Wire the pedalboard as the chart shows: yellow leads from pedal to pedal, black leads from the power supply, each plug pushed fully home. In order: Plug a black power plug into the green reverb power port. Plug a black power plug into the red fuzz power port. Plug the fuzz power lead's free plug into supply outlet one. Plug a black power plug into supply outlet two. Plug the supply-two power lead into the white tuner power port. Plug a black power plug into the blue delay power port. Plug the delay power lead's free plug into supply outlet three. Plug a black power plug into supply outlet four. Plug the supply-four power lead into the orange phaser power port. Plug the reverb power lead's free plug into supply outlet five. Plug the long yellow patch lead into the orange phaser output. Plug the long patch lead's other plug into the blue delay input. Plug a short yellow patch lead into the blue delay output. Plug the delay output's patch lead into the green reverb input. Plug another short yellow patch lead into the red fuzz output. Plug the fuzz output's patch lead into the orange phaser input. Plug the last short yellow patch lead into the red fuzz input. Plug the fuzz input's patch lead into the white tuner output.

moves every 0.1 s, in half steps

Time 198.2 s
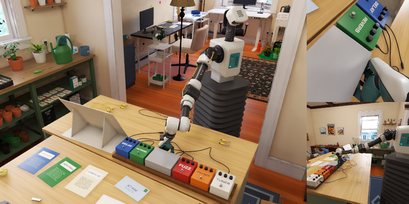C528 R524754553539589477427545551000t518535606i519554607m507545563r490543556l478542551e560688625

R498502499
hold
hold
hold
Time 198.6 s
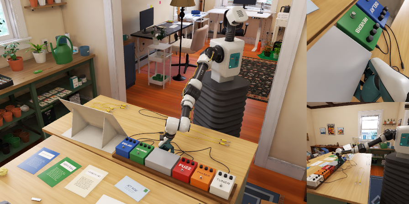C528 R524754553539589477427545551000t518535606i519554607m507545563r490543556l478542551e561687624

Rt503510495i502491494
R501500502t503507497i502493496
R501500502500500500500t502505498i501495497
R503500505t501504499i500496498
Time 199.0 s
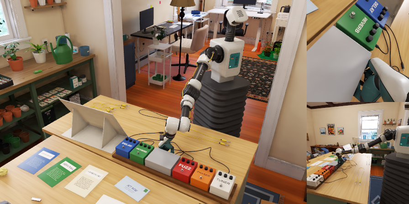C528 R524754553538589476427545551000t518535607i519554608m507545563r490543556l478542551e560688625

R504500507t501503499i499497499m500500501
R505500510i500498499m500500502r500499501l501499501
R505500510t500502499m500499503r500499502l501499502
R507500511t500502499i500499499m500499504r500499503l501499503
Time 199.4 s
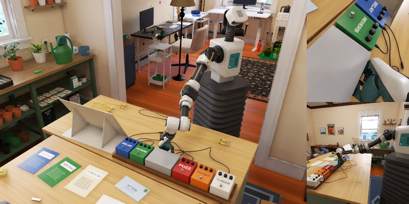C528 R524754554538589477427545551000t519534607i519555608m507544565r490542558l479541552e558690627

R507500511r500499503l500499503
R507500511m500500503r500499503
R505500510m500500503r500499503l500499502
R506500508t499501499
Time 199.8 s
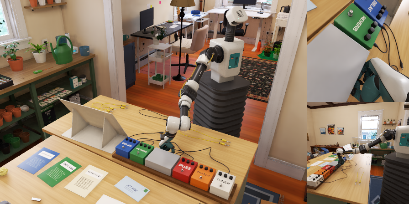C528 R525754555538589477427545551001t519534607i519556608m507544568r490541561l479540555e556691630

Rl500500502
Rm499500502r500500501
R503500505
hold
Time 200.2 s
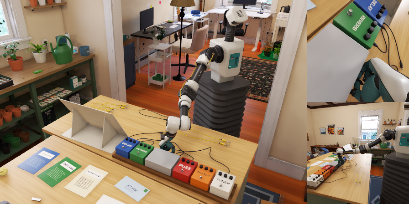C528 R525754555539589477427545551001t518534606i519556608m506543571r490541563l478540557e556691630

Rr500500501
Rt500505498i501496498
Rt500509496i502492495m500500499r500500499l501500499
R501498504t501513494i503488493m500500497r500500497l501501498
Rt500514493i502487492
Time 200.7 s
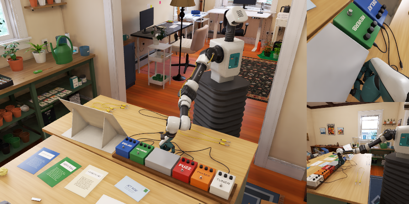C528 R525754555539589477427545551000t518535607i518556608m506544569r490541561l479540556e555692630

R499498504t501513493m500500497r500500497l500500498
R498500501m500500497r500500497l500500498
R498498499t501513493l500500498
R497498497m500500497r499501497l500501498
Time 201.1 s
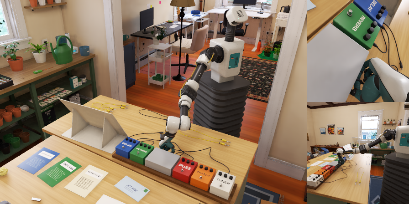C528 R525754555539589477427545551000t517535606i520555608m506544566r490541558l479541553e556691630

R497500497
R497500495
R497498495m500501498r500501499l500501499
R497498495
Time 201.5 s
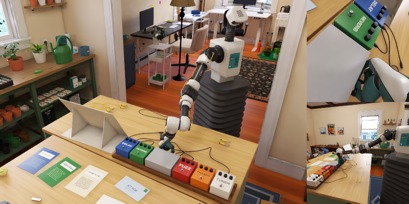C528 R524754555539589477427545551000t515536606i520555608m506544563r490542557l478542552e558690628

hold
R497498497
hold
Rt505512494r500501499
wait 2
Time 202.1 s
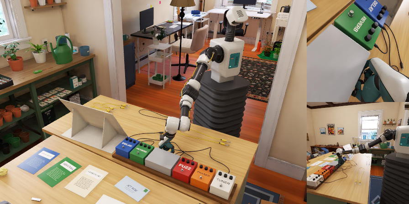C528 R524754555539589477427545551000t515536606i520555608m506545563r490543556l478542551e558689627

R499498496
hold
R501496496t506512494
hold
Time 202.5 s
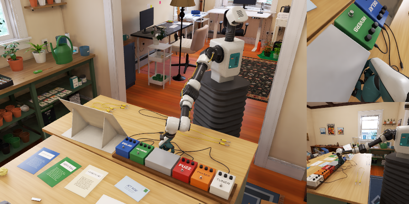C528 R524754555539589477427545551000t515536606i520555608m506545563r490543556l478542551e558689627

R500496494
hold
hold
hold
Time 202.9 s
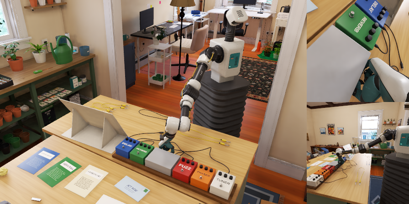C528 R524754554539589477427545551000t516536606i520555608m506545563r490543556l478542551e559689626

hold
hold
Rt506513494
hold
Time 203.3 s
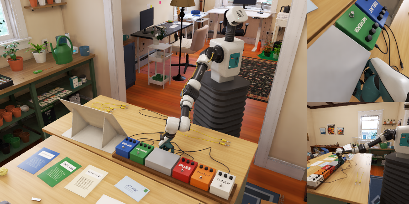C528 R524754554539589477427545551000t517536606i520555608m506545563r490543556l478542551e559689626

hold
R501498498
R499498496
hold
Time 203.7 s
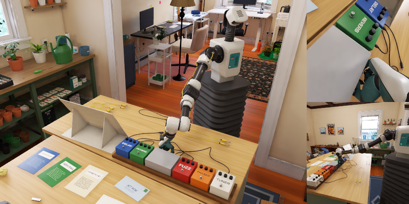C528 R524754554539589477427545551000t518536606i520555608m506545563r490543556l478542551e559688625

R501498496
R500498494
hold
hold
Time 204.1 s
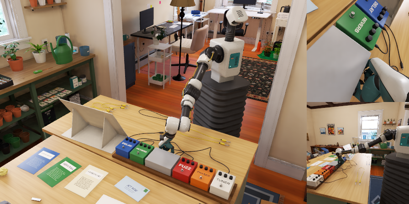C528 R524754553539589477427545552000t517536606i520555608m506545563r490543556l478542551e561687624

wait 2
R500498494
hold
R500498492
hold
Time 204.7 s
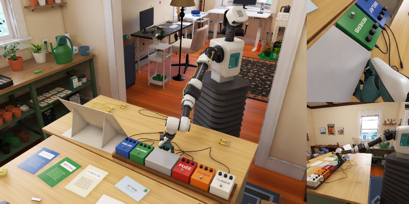C528 R524754553539589477427545552000t517536606i520555608m506545563r490543556l478542551e561687623

hold
hold
hold
R500498494t505509496i501490494
R501498496t504507497i500492495l500500499
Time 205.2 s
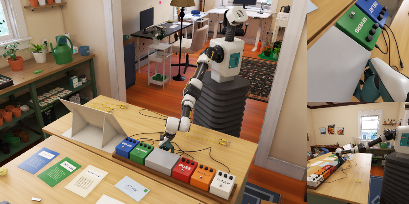C528 R524754553538589477427545552000t517536606i521555608m506545563r490543556l478542551e561686623

R501498498t503505497i499494496
R501498498t500504498i497495498
R503498503t500503498i500496498m500500501r500500501l501499501
R505498506i500496498m500500502
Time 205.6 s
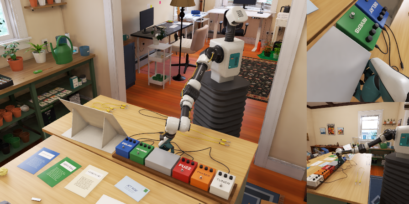C528 R524754553538589477427545552000t517535606i519556609m506545563r490543556l478542551e559688626

Rt500503499m500500503r500499502l501499502
R505498506t500502499i500497498r500499503l500499502
R506500508m500500503l500499502
R506500508r500499503l500499502
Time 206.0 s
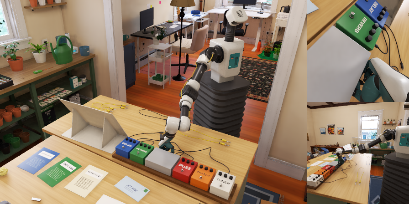C528 R524754554538589477427545551001t518534606i519556608m506544566r490542559l478540553e558690627

R506500508m500499503l501500502
R506500508
R506500508r500500501
Rm500500501l500500501
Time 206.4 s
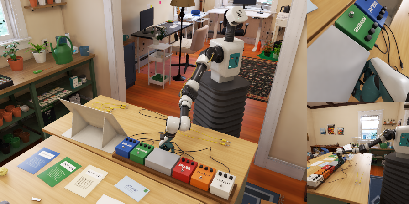C528 R524754554538589477427545551000t518534606i519556608m506543569r490541561l479540555e557690628

Rr500500501
hold
Rm500500501
Rt500501500i500499500
Rt500500501i500499500m500500499
Rt500498500i500502500m500500499
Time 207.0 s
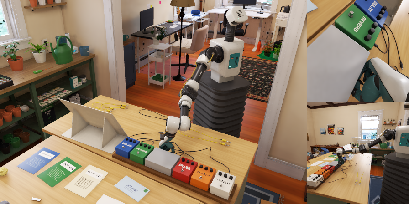C528 R524753554539589477427545551001t518534607i519556609m506543570r490541562l479540556e557690629

Rt500496500i500504500
Rt500492500i499510499m500500502r500500501l500500501
Rt500494501m500500503r500500502l500500502
Rt500498500m500500504r500499503
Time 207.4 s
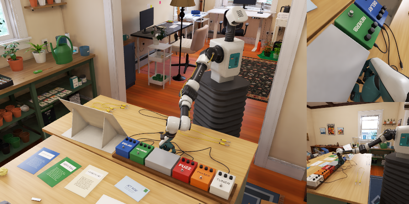C528 R525754554539589477427545551013t518527607i518566608m506543571r490541563l478540557e557691629

Ri499501500m500500503r500499503l500500502
R501496504m500500502l500499502
R502490509
R500478515499498502500m500500501r500500501
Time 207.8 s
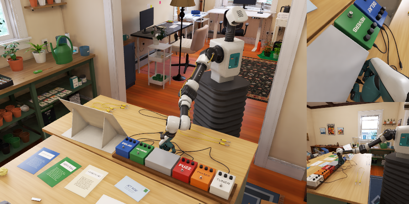C528 R525753555538589477427545551012t518528607i517566608m506543573r490540565l478539559e556691629

R502468521501494504500
R508462523502488509500
R521466519504482514500
R532472512505476518500
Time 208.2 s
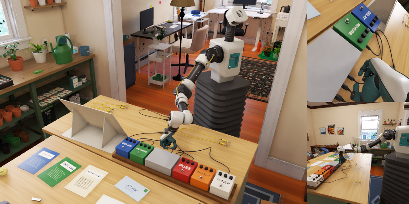C528 R526746558535592480421540546011t518528607i517566608m506543574r490540566l478539559e549692637

R538480507507472519500
R538484505508472521500
R538486505508472521500
R542486506506470521500
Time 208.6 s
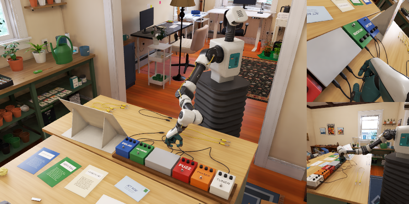C528 R533742560523597492408524530011t518528607i517566608m506543574r490540566l478539559e552697638

R542488513505468518500
R544492520504466516500
R544498526502466513500
R545502530499466510500
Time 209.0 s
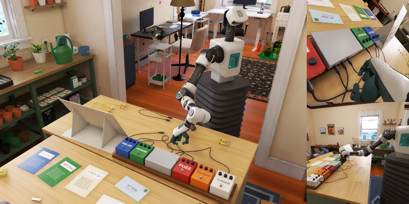C528 R541741564513599498401513508011t518528607i517566608m506543574r490540566l478539559e554702643

R548502535498464508500
R549502538498462506500
R549504538500464506500
R549506538500464506500
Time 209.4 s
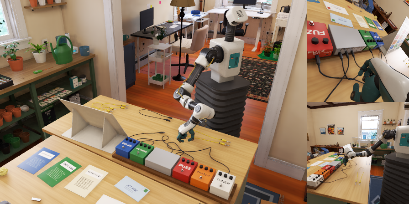C528 R550741571509600500402508483011t518528607i517566608m506543574r490540566l478539559e550706652

R550504536498464508500
R548504535498462508500
R550506536498462506500
R549506538500464506500
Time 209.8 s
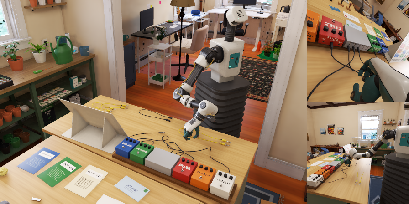C528 R559742578504600500409503458011t518528607i517566608m506543574r490540566l478539559e550710661

R548506542500464506500
R545510551498464506500
R542512563499464504500
R540516575499462502500
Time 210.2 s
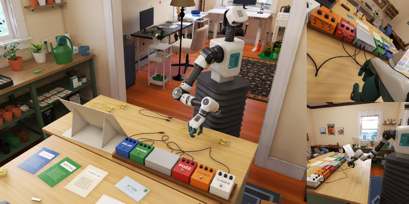C528 R568744589500600500422500438011t518528607i517566608m506543574r490540566l478539559e550714673

R538518582500462500500
R537520586500462500500
R539520587501464498500
R536518582500466500500
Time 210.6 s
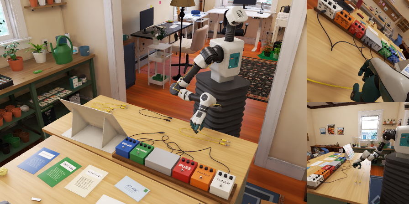C528 R573746604500600499438499422011t518528607i517566608m506543574r490540566l478539559e546713691

R532516574500468500500
R526514558500474500500
R519510539501482498500
R513508521
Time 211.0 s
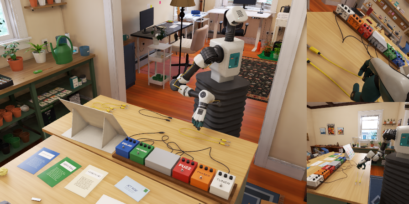C528 R578748616500600499453499412011t518528607i517566608m506543574r490540566l478539559e547711706

hold
R504504499502500501500
hold
hold
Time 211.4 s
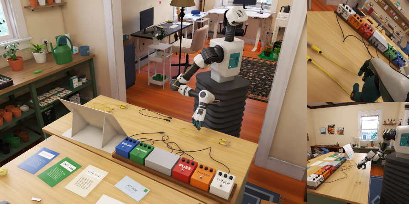C528 R578749617500600500454500411011t518528607i517566608m506543574r490540566l478539559e548711707

R504502501
hold
B498499500
B492498500
B483495500
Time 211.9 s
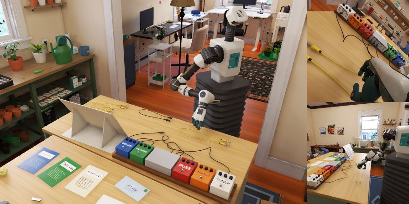C528 R578749618500600500454500411011t518528607i517566608m506543574r490540566l478539559e547711708

B473493500
B464490499
B457488499
B452486499
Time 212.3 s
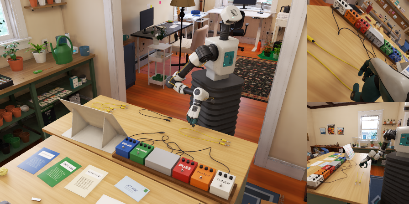C528 R570749626500600500454500411011t518528607i517566608m506543574r490540566l478539559e537710719

B447485499
B444484499
B442484500
B442483500
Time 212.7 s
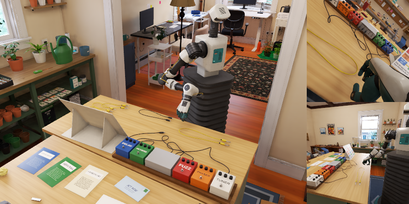C528 R553749646500600500454500411011t518528607i517566608m506543574r490540566l478539559e522711737

B444484499
B448485499
B452487499
B460489499
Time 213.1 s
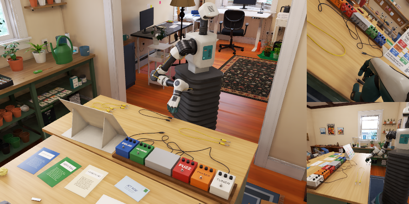C528 R539749662500600500454500411011t518528607i517566608m506543574r490540566l478539559e508711754

B467491499
B475493500
B485495500
hold
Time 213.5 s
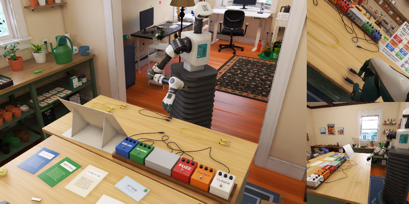C528 R530749673500600500454500411011t518528607i517566608m506543574r490540566l478539559e501712762

hold
hold
hold
hold
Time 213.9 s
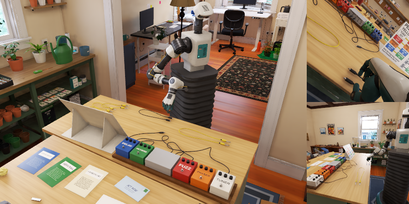C528 R531749672500600500453500412011t518528607i517566608m506543574r490540566l478539559e501711762

hold
hold
hold
hold
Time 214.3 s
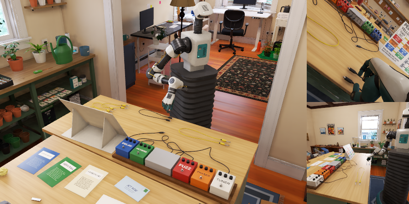C528 R530749672500600500453500411011t518528607i517566608m506543574r490540566l478539559e500711763

R504504499
R504508499t500503499i501497499m500500499r500500499l501500499
R502514499t499503500i500497500m500501500r499500500l501500500
R504518495t499502499i500498499r500500499
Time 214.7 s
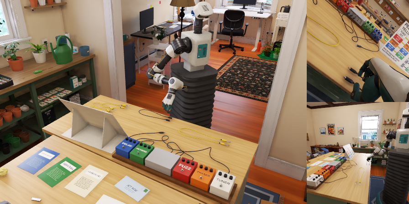C528 R530750672500600500453500411009t518530606i518564607m506543573r490540566l479539559e501711763

R504522495t500501500i500499500r500500501l500500501
R504526493i500498499r500500499l499500500
R504526495t501502499i501496499m500500497r500500497l500500498
R504528495t500500499i500499500m500500501r500501500l501500500
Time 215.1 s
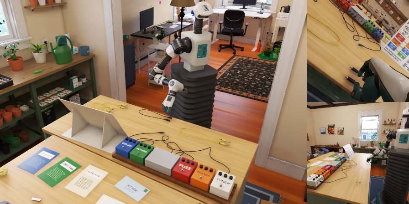C528 R530754671500600500453500412007t518531606i518562607m506544573r490540565l478539559e504713764

R504526495t500499501i500501501r500500501l501500501
R504528495m500500502
R504526495
R503528497
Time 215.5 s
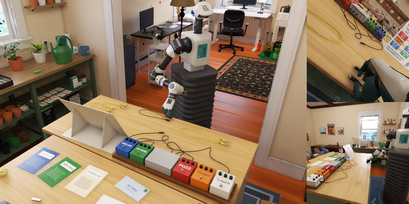C528 R530758670500600500453500411008t518531607i518563608m506544574r490540566l479539560e506715764

R502524499
R504522501
R504516501
R502512499
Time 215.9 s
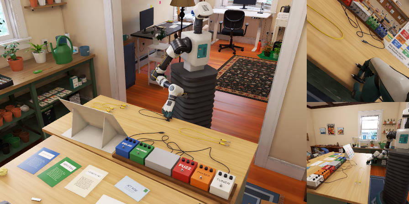C528 R531763670500600500453500411008t518531607i518563608m506544574r490540566l479539560e508715765

hold
hold
hold
Rt500505500i500495501
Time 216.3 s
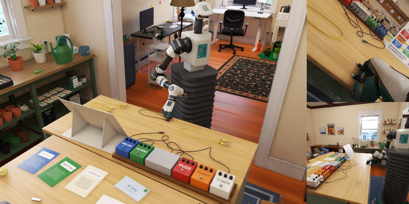C528 R531763670500600500453500411008t518531607i518563608m506544574r490540566l479539560e508715765

hold
R502506501
Rt500502500i501495500
Rt500499499i500498499
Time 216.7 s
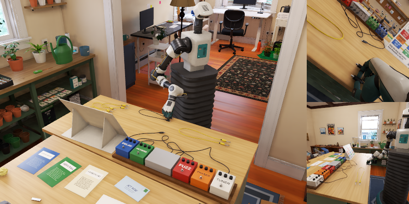C528 R530763670500600499453500411001t518535607i518558608m506544574r490540566l479539560e508715765

Rt500501498i501496498m500500497r500500497l500500498
hold
Rt500504498m500500497r500500497l500500497
Rm500500497r500500497l501500497
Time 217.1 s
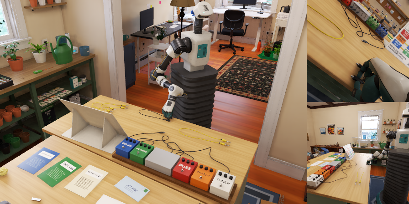C528 R530763670500600500453500411001t518534606i519557607m506544571r490540563l479539557e508715765

Rt500504498i500496499m500500497r500500497
R502500501t501506498i501494498m500500497r500500497l501501498
R502496501m500500497r500500497l500500498
R502490501t501507497i501494497m500500497l500500498
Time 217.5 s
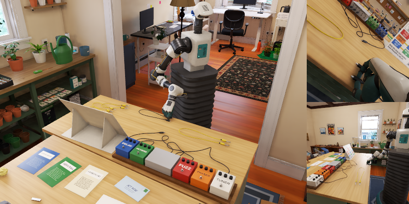C528 R530763670500600500453500412000t518535606i519557608m506544567r490540559l479540554e508715765

R504484499i501493497m500500497r500501497l500500498
R504482499m500500497l500501498
R504482499m500501498
R504482499
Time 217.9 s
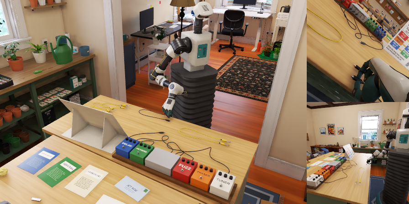C528 R531759670500600500453500411000t518535606i519556608m506544564r490541557l479540552e507715765

R502482499m500501499r499501499l500501499
R502478499
R502478499
R504480499r500502499
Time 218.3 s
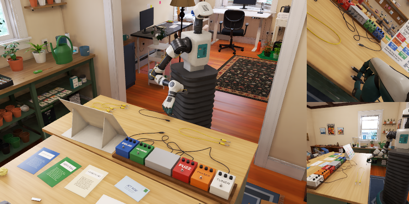C528 R530754670500600500453500411001t518535606i519556608m506545563r490542556l478541551e504713763

R504484499
R502488499
R502492499
R502496499
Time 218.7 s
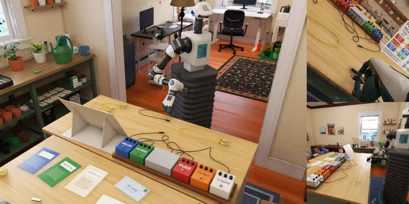C528 R530752670500600500453500411001t518535606i519556608m506545563r490543556l478541551e502712762

hold
hold
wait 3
R506504495
R506506495
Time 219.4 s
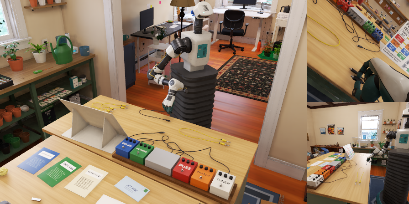C528 R531752670500600500453500411001t518535606i519556608m506545563r490543556l478541551e502713762

hold
hold
hold
R502498494500504500500
R496492484500506500500t502506498i501493496
